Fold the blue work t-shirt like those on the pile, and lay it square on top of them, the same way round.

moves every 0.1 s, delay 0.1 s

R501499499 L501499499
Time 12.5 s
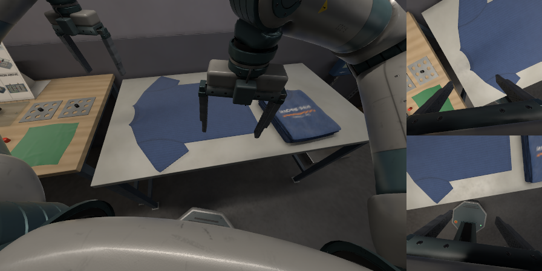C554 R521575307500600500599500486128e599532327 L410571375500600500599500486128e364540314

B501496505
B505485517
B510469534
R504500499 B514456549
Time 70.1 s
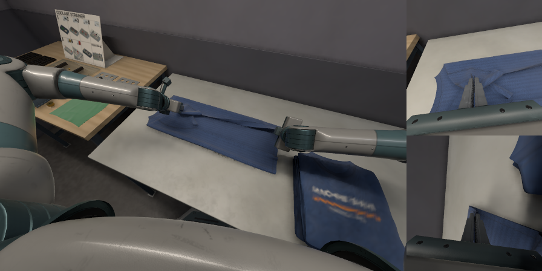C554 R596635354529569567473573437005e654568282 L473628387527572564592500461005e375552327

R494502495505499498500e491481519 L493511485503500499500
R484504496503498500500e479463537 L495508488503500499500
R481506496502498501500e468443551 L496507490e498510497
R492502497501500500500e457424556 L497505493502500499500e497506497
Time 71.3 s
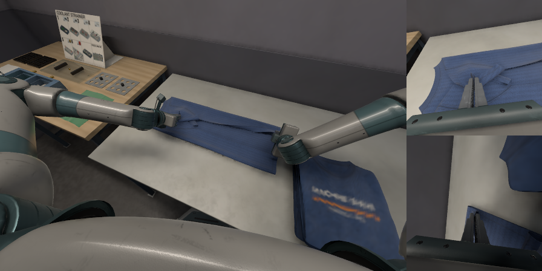C554 R594636352531562572476578442005e636537305 L469635379529567568592500461005e371560322

hold
hold
hold
hold
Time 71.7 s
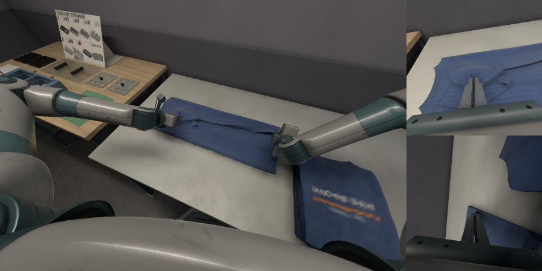C554 R594636352531562572476578443005e636537305 L469635379529567568592500461005e371560322

hold
L499500499
L498500499
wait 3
R500498499500500500515 L500499499500500500511
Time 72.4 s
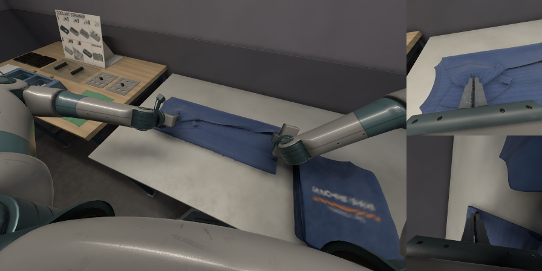C554 R594636352531562572476578443005e636537305 L469635379529567568592500461005e371560322

R500497498500500500521 L500499499500500500526
R500496497 L500499498
R500496496499499501509e507502492 L499499497500500500509
R499496495498499502500e512502488 L498498495
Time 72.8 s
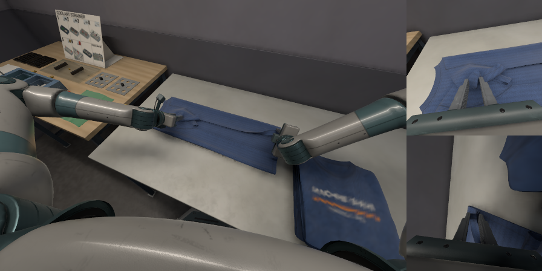C554 R594635351531562572476578443035e637537304 L469635379529567568592500461040e371560322

R498495493496500502506e513502487 L497497492499500501500
R496495489494500503500e511499488 L496495489497500502500
R495494486492500503500e511497487 L495493486495500502500
R494494484491500504500e514496484 L494490483493500503500
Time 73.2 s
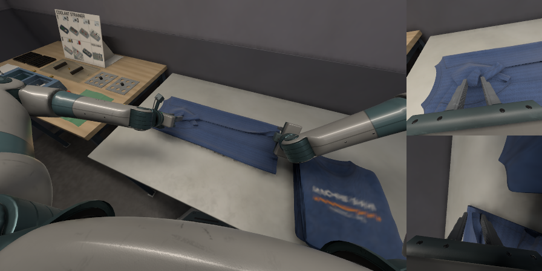C554 R593633349529567569474575439040e641536300 L468634376528569567592500461040e370557321

R493492482489500505500e516497480 L495488480491500504500
R493489482486500506500e518494477 L497484480489500505500
R495485485485500507500e518490475 L500481479487500506500
R496481488483500507500e517487474 L505478479486500506500
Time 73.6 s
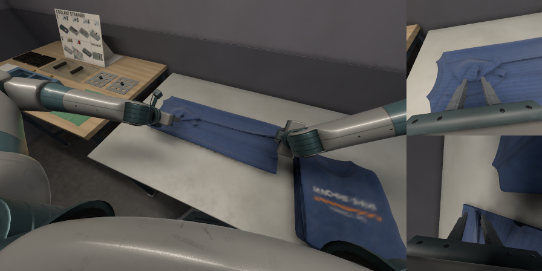C554 R591630343525577558470564429040e647534292 L466629370525577559592500461040e370549321

R496479491483500507500e514487477 L508477480485500506500
R497483495488500506500 L507483486489500505500
R498489497
L501497497
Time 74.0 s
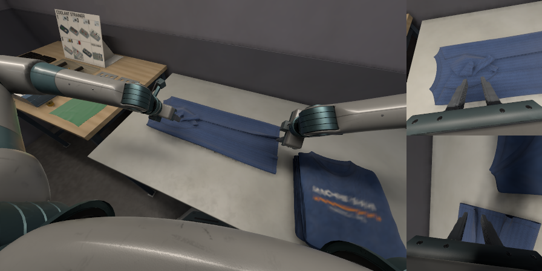C554 R590624341519588544466548419040e651531286 L468623364520586547592500461040e374540325

hold
hold
hold
hold
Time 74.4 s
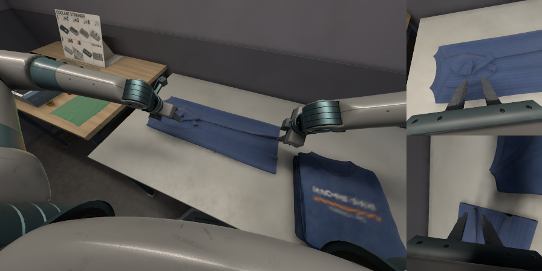C554 R590624341518588544465547419040e651531285 L468622364519587546592500461040e374540325

R499500499
hold
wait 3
R499498499499497499500e501502499 L502499506497500501497
R499497499498495499500e503504497 L503499512495500502490
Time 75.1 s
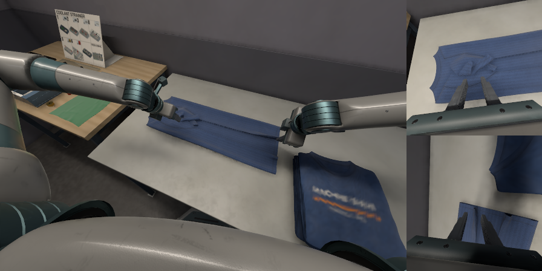C554 R590624341518588544465547419040e651531286 L468622364519587546592500461039e375540325

R500495500497492499500 L504499518493500503496
R500495501497492499500 L505500519492500503500
R500495500497491499500 L505501519492500503496e519489513
R499495500497491499500 L505501519492500503492
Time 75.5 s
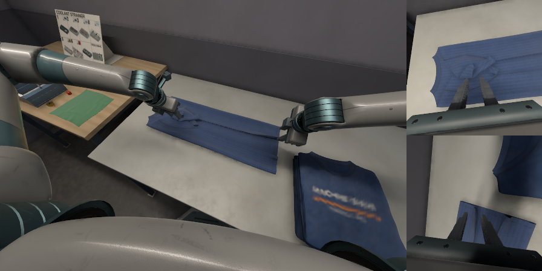C554 R589623341516589542473545415040e652531284 L470623370516591539592500461033e380537329

R500494501498491499500 L505501520492500503500
R500495501497490499500e505502492 L505501521492500504497
R500495501497490499500 L506502521492500504500
R500496501497490499500 L505503522492500504497
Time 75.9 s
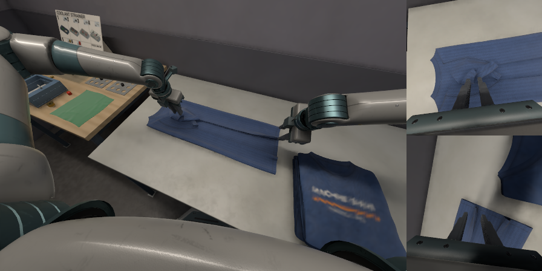C554 R590622341512591541484542411040e654530281 L471624378512595529592500461022e387534333

R500495501497490499500 L506504520493500503500
R500495501497489498500 L505506520493500503497
R500495501496489498500 L505506518493500503500e525502514
R500496501496489498500 L506507517493500503500e525502513
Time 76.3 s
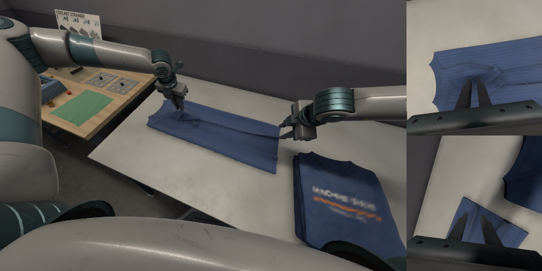C554 R590620342509592538496539408040e654529279 L473625385509598520592500461016e394535338

R500496502496489499500 L505508514494500502500
R501497502497489499500 L504510511495500502500
R500496502497488499500 L501512506497500502500
R500496502496488498500 L500513502498500502503
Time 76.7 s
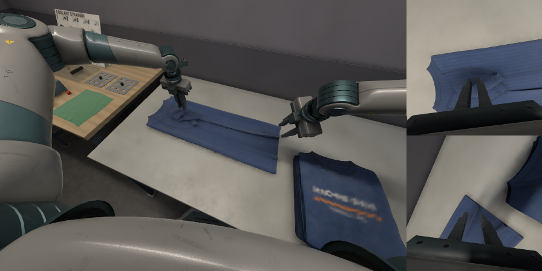C554 R590619343506593535509535407040e655527277 L475628390506599513592500461016e401536341

R500496502496488498500 L498515498498500501500
R500497503496488498500e501505501 L497515497498500501495
R500497503496488499500e502507501 L495512494
R501497504496488499500 L495508491
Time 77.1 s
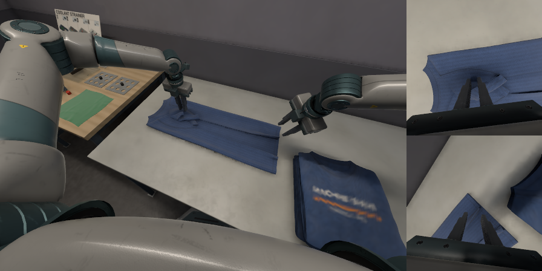C554 R590618344503595531523530407040e655528277 L475634390504599510592500461014e402539342

R501497504496488498500 L494504487
R501498504496488498500 L492502484
R501499504496488498500 L492501483
R502499505497488498500 L492500483
